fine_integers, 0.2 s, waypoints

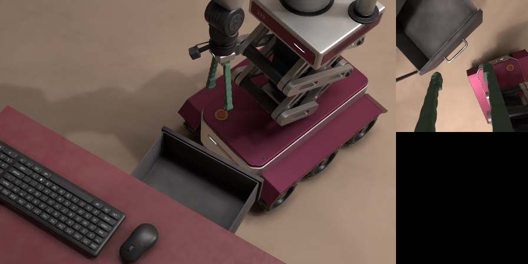R 453 91 794, 15 17 -97, -20 -96 -20, 82. Camera 1134 773 2198, -34 -38 -86, -77 64 2
45259,9134,79361,-29282,3210,-1998,8222

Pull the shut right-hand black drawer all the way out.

47301,5216,78325,-28225,4369,-2806,7922
